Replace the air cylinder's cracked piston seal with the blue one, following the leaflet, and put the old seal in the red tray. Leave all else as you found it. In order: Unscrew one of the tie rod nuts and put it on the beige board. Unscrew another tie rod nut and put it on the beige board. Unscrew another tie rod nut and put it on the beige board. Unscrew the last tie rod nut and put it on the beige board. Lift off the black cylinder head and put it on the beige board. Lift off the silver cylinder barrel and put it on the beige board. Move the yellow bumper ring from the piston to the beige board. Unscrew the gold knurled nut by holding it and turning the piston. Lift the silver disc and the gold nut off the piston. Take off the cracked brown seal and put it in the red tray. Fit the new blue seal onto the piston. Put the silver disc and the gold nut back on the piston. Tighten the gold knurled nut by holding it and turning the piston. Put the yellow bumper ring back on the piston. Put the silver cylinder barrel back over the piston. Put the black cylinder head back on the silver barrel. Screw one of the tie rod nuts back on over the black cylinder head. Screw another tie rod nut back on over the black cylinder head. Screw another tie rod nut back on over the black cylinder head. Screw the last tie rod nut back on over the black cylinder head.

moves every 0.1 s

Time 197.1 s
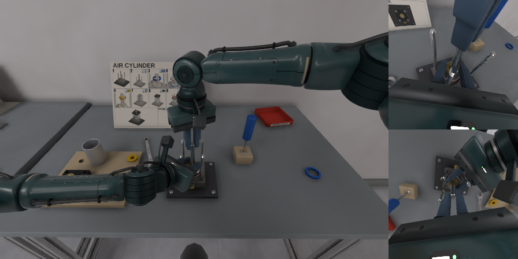C538 R496584339500600501405501470013e564519308 L497603340550550571581500442030e395570291 E500538

R500501500500563501500e497489497
R500501500500563500500 L501500500
R500501500500563500500
R500501500500561500500e496490497 L500500500
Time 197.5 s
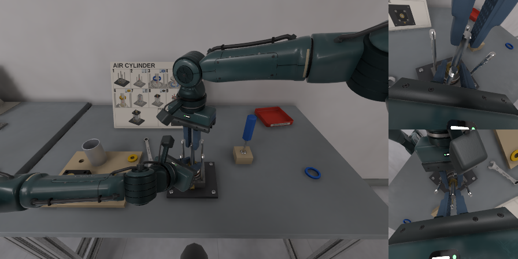C538 R496584339501600501417500556013e562515307 L497603340550550571581500442030e395570291 E500538

R500501500500552500500
R499501500500541500500
R499501500500525500500 L500500499
R500501500500512500500 L500499499
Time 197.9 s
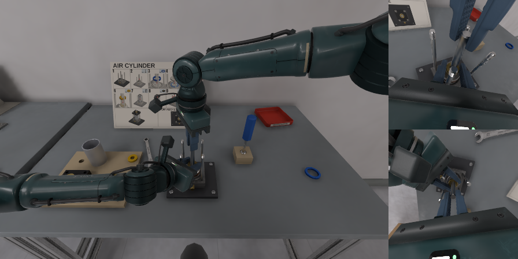C538 R496584339501600500463500593013e561513306 L497603340550550571581500442030e395570291 E500538

L500498499
hold
R500500500500500500500 L501498499
hold
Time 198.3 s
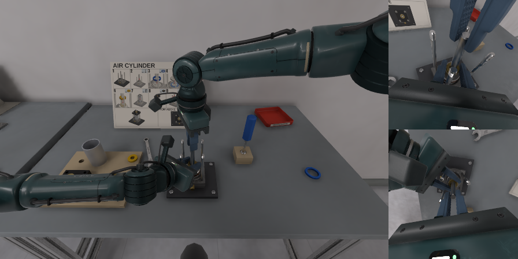C538 R496584339501600500467500594013e561512305 L497603340550550571581500442030e395570291 E500538

hold
L500499499
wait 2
R500500500500500500515 L500500500
R500499500500500500513 L500501500
